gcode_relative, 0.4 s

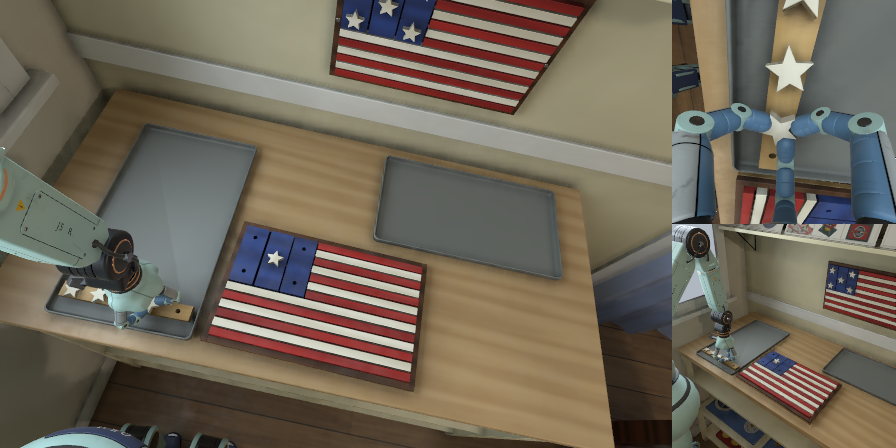R 334 2 866, 0 0 -100, 93 -38 0, 17, tips 0 -21 133, 13 8 131, -11 8 132. Base. Camera 160 -308 1647, 47 -3 -88, 14 -99 10

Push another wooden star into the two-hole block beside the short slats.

G91 G1 X0.3 Y-0.4 Z14.3 A0.0 B0.0 C0.0 S2.9
M100 (middle) -1.0 -1.0 0.0
